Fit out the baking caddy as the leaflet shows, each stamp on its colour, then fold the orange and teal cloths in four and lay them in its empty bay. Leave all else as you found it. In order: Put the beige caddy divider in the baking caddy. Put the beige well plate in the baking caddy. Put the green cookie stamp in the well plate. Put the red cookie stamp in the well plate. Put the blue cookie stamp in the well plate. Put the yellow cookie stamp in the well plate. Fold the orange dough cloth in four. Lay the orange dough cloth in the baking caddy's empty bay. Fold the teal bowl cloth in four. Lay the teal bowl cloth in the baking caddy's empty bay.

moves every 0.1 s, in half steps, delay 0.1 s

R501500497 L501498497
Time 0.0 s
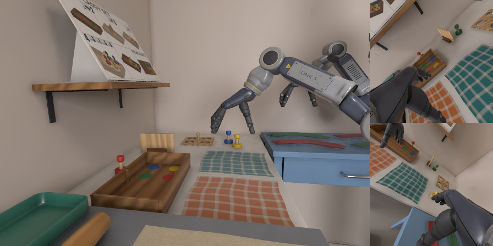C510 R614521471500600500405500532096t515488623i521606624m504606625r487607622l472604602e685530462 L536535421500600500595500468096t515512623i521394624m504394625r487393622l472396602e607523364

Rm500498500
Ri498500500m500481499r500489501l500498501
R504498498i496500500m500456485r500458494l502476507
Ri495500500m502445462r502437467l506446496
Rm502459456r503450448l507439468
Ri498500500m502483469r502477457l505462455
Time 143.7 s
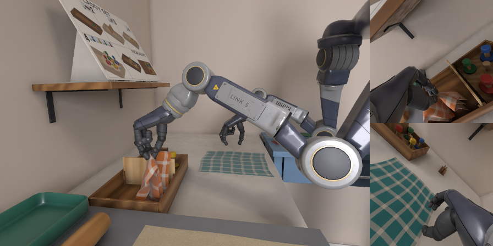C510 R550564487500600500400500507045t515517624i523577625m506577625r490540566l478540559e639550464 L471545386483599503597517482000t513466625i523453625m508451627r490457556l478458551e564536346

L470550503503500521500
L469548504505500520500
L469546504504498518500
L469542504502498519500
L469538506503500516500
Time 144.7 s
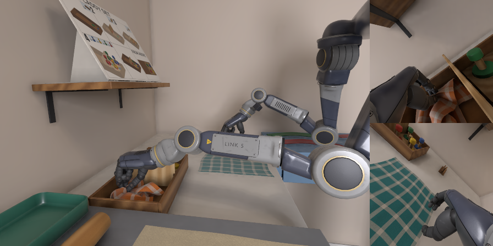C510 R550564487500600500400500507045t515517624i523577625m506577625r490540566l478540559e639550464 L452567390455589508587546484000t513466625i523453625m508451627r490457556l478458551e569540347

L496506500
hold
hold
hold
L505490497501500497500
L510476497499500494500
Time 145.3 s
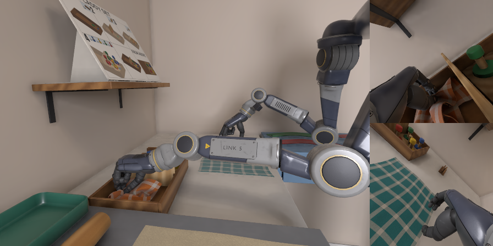C510 R550564487500600500400500507045t515517624i523577625m506577625r490540566l478540559e639550464 L452567390454589508587546484000t513466625i523453625m508451627r490457556l478458551e569540347

L515460495498500487500e487490486
L522446494497500484500
L528436493496500482500
L531432494497500479500
L532428493496500478500
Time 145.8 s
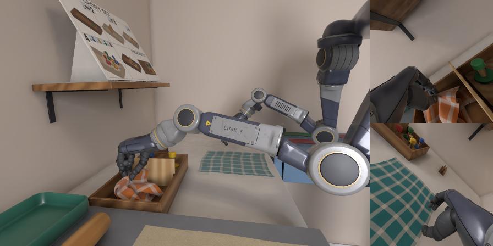C510 R550564487500600500400500507045t515517624i523577625m506577625r490540566l478540559e639550464 L458553388468595506593532483000t513466625i523453625m508451627r490457556l478458551e565537345

L537424493496500478500
L539422493496500478500
L540424492496500478500
L542432491497500479500
L547442491497500479500
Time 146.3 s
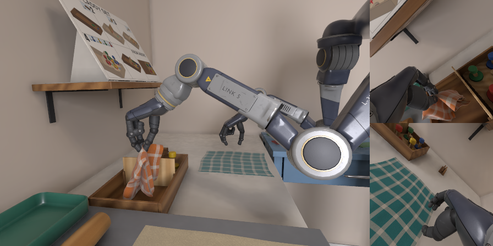C510 R550564487500600500400500507045t515517624i523577625m506577625r490540566l478540559e639550464 L470533386487599502598513482000t513466625i523453625m508451627r490457556l478458551e557529346

L550456489498500481500
L553466490498500486500
L554480487497500490500
L552492488498500492500
L550502489
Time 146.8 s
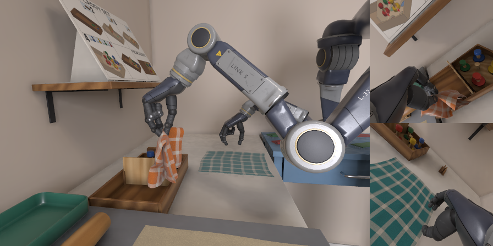C510 R550564487500600500400500507045t515517624i523577625m506577625r490540566l478540559e639550464 L483526384498600500598502482000t513466625i523453625m508451627r490457556l478458551e556528347

L548506490
L539506493
L524504495
L512502497
hold
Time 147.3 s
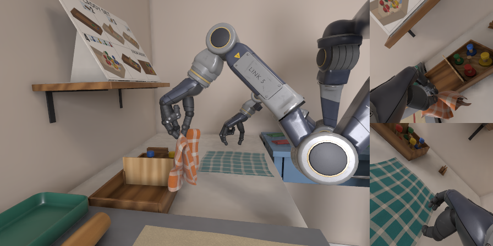C510 R550564487500600500400500507045t515517624i523577625m506577625r490540566l478540559e639550464 L493527382500600500598500482000t513466625i523453625m508451627r490457556l478458551e561533345

hold
L502498499
hold
hold
hold
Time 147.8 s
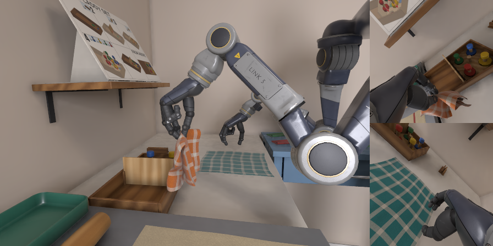C510 R550564487500600500400500507045t515517624i523577625m506577625r490540566l478540559e639550464 L493527382500600500598500482000t513466625i523453625m508451627r490457556l478458551e560533345

hold
hold
hold
hold
hold
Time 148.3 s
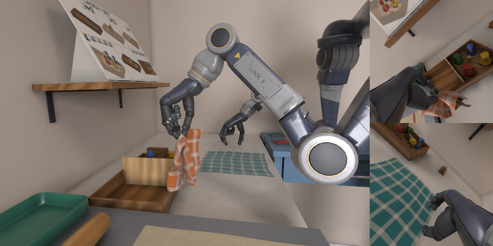C510 R550564487500600500400500507045t515517624i523577625m506577625r490540566l478540559e639550464 L493527382500600500598500482000t513466625i523453625m508451627r490457556l478458551e560533345

hold
hold
hold
hold
L500510500501500502500
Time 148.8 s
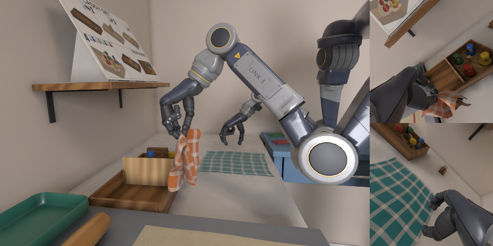C510 R550564487500600500400500507045t515517624i523577625m506577625r490540566l478540559e639550464 L493527382500600500598500482000t513466625i523453625m508451627r490457556l478458551e560533345

L497522499502500504500
L495540498501500506500
L489552501502500508500e533526486
L484556503503500510500
L477554502502500514500
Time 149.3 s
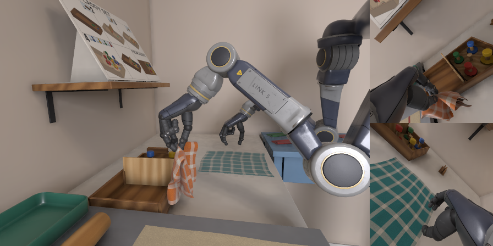C510 R550563487500600500400500507045t515517624i523577625m506577625r490540566l478540559e639550464 L489539383494600501598506482000t513466625i523453625m508451627r490457556l478458551e568539343

L471550505502500519500
L463544507503500521500
L459540507505500520500
L459538507505500520500
L461534506502500519500
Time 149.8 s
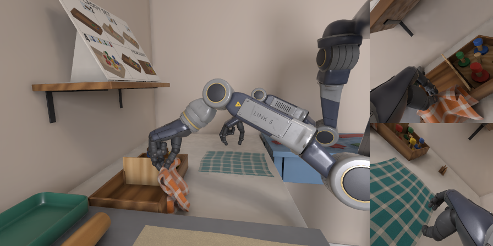C510 R550564487500600500400500507045t515517624i523577625m506577625r490540566l478540559e639550464 L478551385477597505595524482000t513466625i523453625m508451627r490457556l478458551e575543342

L462528505502500519500
L463526507504500518500
L463528507503500516500
L463524507502500514500
L465520506503498512500
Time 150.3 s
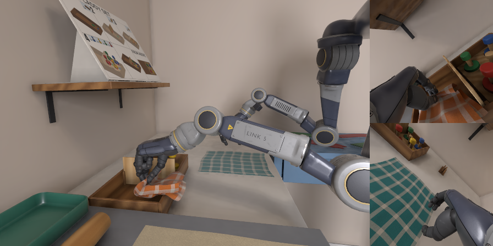C510 R550564487500600500400500507045t515517624i523577625m506577625r490540566l478540559e639550464 L467559387463592507591538483000t513466625i523453625m508451627r490457556l478458551e576544343

L467518505502498508500
L469516504501500506500
L469516504501500506500
L469516506503500507500
L471516505503500505500
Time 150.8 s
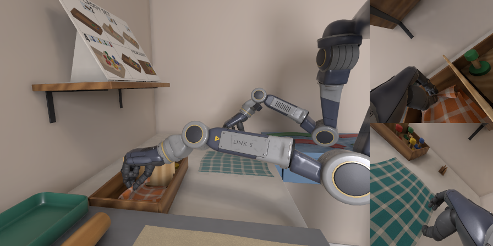C510 R550564487500600500400500507045t515517624i523577625m506577625r490540566l478540559e639550464 L457564389457590508588544484000t513466625i523453625m508451627r490457556l478458551e572541345

L472516502501500506500
L479510503
L487506502
L494502501501500502500
hold
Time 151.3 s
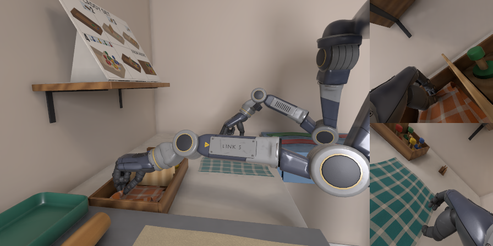C510 R550564487500600500400500507045t515517624i523577625m506577625r490540566l478540559e639550464 L451567390454589508587547484000t513466625i523453625m508451627r490457556l478458551e568539346

hold
hold
hold
L503498496
hold
L501498497
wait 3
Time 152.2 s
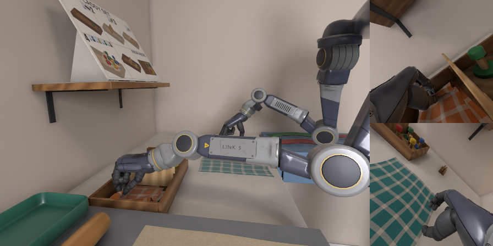C510 R550564487500600500400500507045t515517624i523577625m506577625r490540566l478540559e639550464 L451567390454588509587547484000t513466625i523453625m508451627r490457556l478458551e568539346

Lt503482494i499505498m497507495r500500501
R502496499 L502496499t502496497i502489502m499493498r500500503l501502502
R502498499 Lt502512500i502477502m500481500r500502508l500501504
L502496499t501519500i501473500m500478499r500501506l500502505
L504494498t500519501i500482500m499480500r500501503
L505490497i499490499m499488499r500500502l500500502
